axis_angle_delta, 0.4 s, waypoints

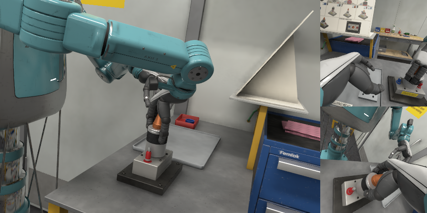R 519 -59 116, 0 0 -100, -57 82 0, 45, tips 15 17 124, 24 76 125, 7 77 125. L 475 106 152, 26 -68 -69, -93 -36 0, 33, tips 15 -14 125, 15 -79 126, 6 -43 74. Base. Camera 662 -709 347, -21 95 -23, 96 25 14

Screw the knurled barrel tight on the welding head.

right position: 0.1 0.1 0.1; rotation: 0.00 -0.02 -1.00 31.5; gripper: 3.0; thumb: 0.3 3.1 -0.8; index: -0.2 -1.6 -0.3; middle: -0.1 -1.7 -0.4
left position: 0.0 0.0 0.0; gripper: 3.2; thumb: 0.0 0.0 0.0; index: 0.0 0.0 0.0; middle: 0.0 0.0 0.0
base: 0.0 0.1 0.0
